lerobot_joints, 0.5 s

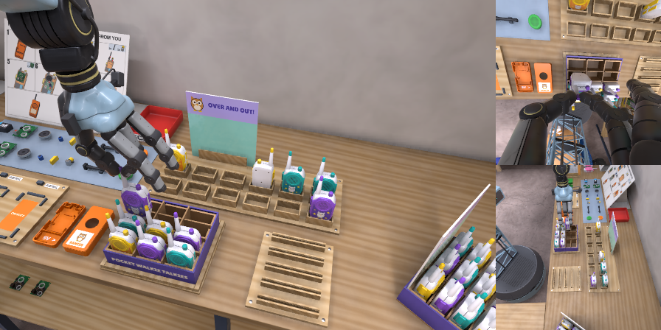R joints -45 32 -10 115 -3 34 101, 547 325 202, 6 -10 -99, 46 -88 12, 2, tips 0 -15 175, 30 94 177, 0 10 178, -30 94 177. Torso joints 606. Camera 341 -167 650, 57 48 -67, 66 -75 3
{"j1.pos": -44.6, "j2.pos": 32.1, "j3.pos": -9.5, "j4.pos": 115.0, "j5.pos": -3.2, "j6.pos": 34.0, "j7.pos": 101.4, "grip.pos": 2, "thumb_x.pos": 0.0, "thumb_y.pos": -15.2, "thumb_z.pos": 175.2, "index_x.pos": 30.3, "index_y.pos": 94.2, "index_z.pos": 176.7, "middle_x.pos": 0.0, "middle_y.pos": 10.4, "middle_z.pos": 177.8, "ring_x.pos": -30.3, "ring_y.pos": 94.2, "ring_z.pos": 176.6, "t1.pos": 605.6}

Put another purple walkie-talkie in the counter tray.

{"j1.pos": -44.6, "j2.pos": 35.0, "j3.pos": -9.4, "j4.pos": 115.2, "j5.pos": -2.8, "j6.pos": 30.9, "j7.pos": 101.5, "grip.pos": 0, "thumb_x.pos": 0.0, "thumb_y.pos": -2.6, "thumb_z.pos": 170.1, "index_x.pos": 30.3, "index_y.pos": 94.1, "index_z.pos": 176.8, "middle_x.pos": 0.0, "middle_y.pos": -8.6, "middle_z.pos": 168.8, "ring_x.pos": -30.3, "ring_y.pos": 94.1, "ring_z.pos": 176.7, "t1.pos": 605.6}
